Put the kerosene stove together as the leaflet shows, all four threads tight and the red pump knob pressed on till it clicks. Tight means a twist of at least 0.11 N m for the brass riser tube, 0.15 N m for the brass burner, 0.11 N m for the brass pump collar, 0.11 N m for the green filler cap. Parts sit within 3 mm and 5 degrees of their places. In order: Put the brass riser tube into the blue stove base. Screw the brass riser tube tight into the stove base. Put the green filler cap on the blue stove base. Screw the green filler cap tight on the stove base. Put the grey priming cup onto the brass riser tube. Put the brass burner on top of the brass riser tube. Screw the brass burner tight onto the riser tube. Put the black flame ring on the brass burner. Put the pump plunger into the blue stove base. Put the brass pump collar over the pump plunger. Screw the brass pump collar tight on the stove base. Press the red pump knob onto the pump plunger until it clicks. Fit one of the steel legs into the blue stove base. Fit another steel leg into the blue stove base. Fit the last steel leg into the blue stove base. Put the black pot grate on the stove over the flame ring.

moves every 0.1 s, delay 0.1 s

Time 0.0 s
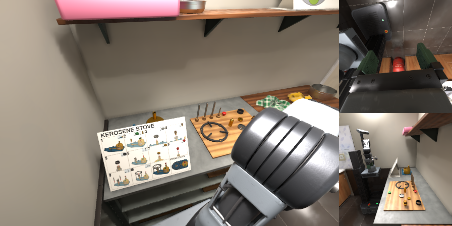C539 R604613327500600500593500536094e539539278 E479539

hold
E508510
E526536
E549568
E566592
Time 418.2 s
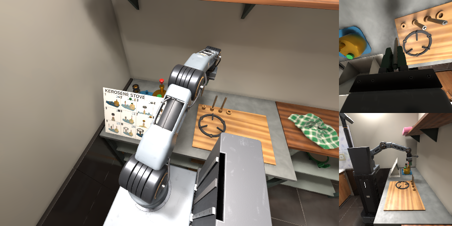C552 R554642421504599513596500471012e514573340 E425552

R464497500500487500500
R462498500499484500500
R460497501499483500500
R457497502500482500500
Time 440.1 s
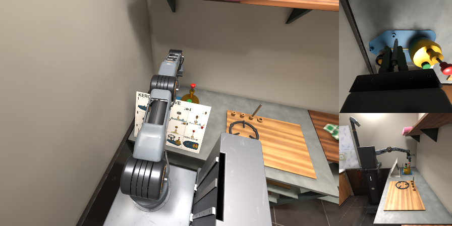C552 R510659448503597522599500487012e495595355 E425552

R495517502
R497514501
R499507500
hold
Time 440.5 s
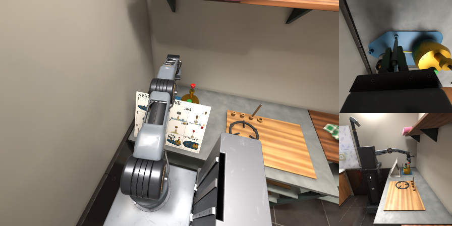C552 R509666449503597522599500487012e495599356 E425552

hold
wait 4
R499500500
R499501500
R499503500
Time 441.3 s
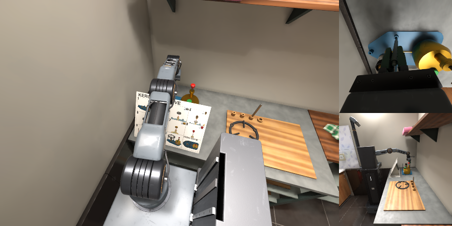C552 R509666449503597522599500487012e495599356 E425552

R499503500
R499503500501500500500
R499503500
R499503501
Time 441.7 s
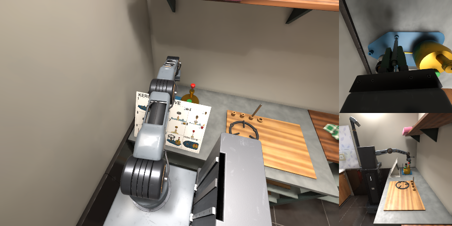C552 R508667449503597523599500487012e495599356 E425552

hold
R500501500
R500501500
hold
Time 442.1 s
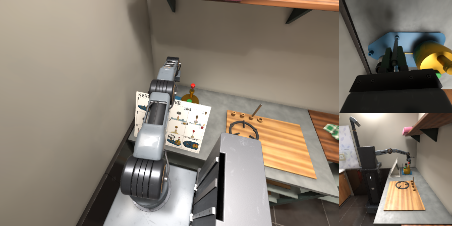C552 R508668449503597523599500487012e494600356 E425552

hold
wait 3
R500500499
R500501499
R501502499
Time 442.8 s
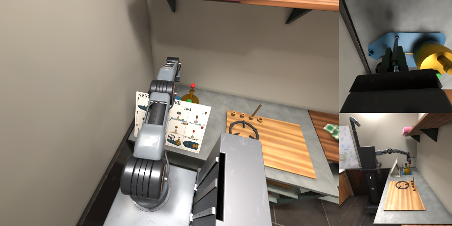C552 R508669449503597523599500487012e494600356 E425552

R501503500
R500503500
R499503499
R499502499
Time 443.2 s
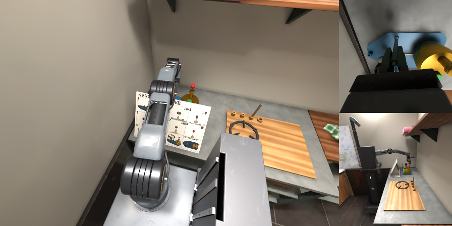C552 R508670449503597523599500487012e495601356 E425552

R500501500
R500501500
R500501500
hold
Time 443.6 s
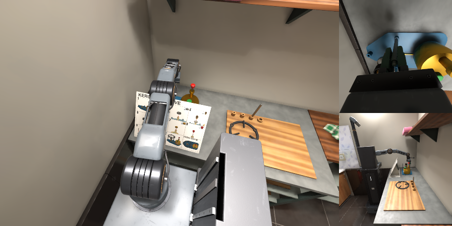C552 R508671449503597523599500487012e495601356 E425552

hold
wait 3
R500501500
R500502500
R500503500
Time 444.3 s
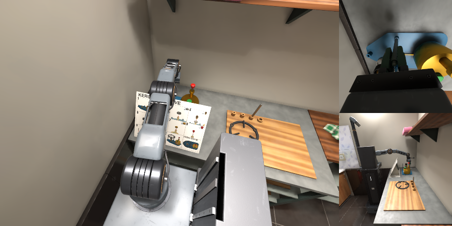C552 R508672449503597523599500487012e495602356 E425552

R501503500
R501504500
R500504500
R500504500
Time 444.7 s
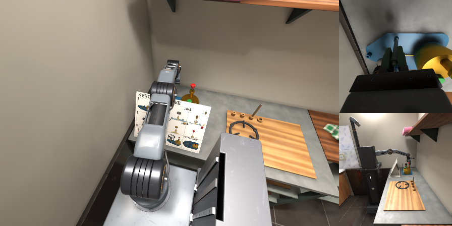C552 R509674449503597523599500487012e495603357 E425552

R500503500
R500503500
R500503500
R500503500
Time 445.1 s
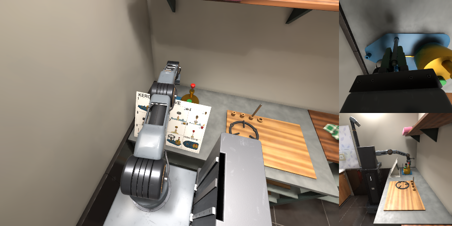C552 R509675449503597523599500487012e495605357 E425552

R499503499
hold
hold
hold
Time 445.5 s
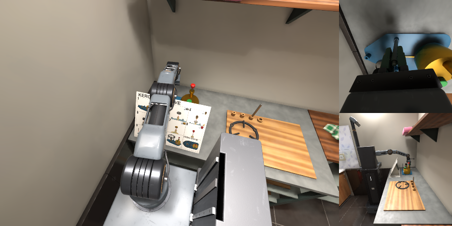C552 R508676449503597523599500487012e495604357 E425552

hold
hold
R500501500500500500520
hold
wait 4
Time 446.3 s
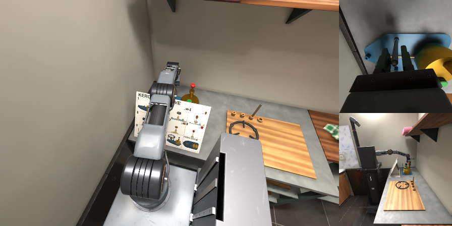C552 R508676449503597523599500487032e495605357 E425552

hold
hold
R500493499
R500487498
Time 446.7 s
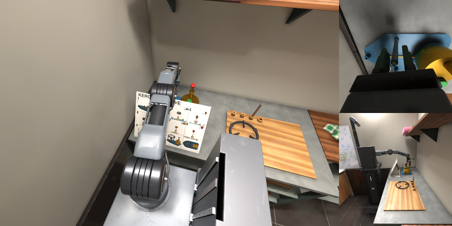C552 R508675449503597523599500487032e495603356 E425552

R499481499
R498478500
R498478500
R499481499
